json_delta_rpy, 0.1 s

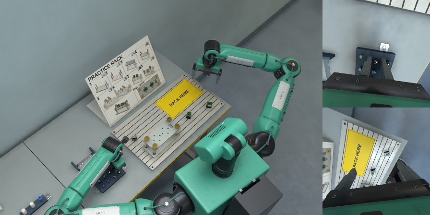R 513 -326 194, 0 0 -100, -76 -65 -1, 110. L 433 269 14, 0 0 -100, -99 -17 0, 24. Base. Camera -268 593 1616, 44 -36 -82, -59 -81 4

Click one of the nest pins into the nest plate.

{"left": {"grip": 0.00}}
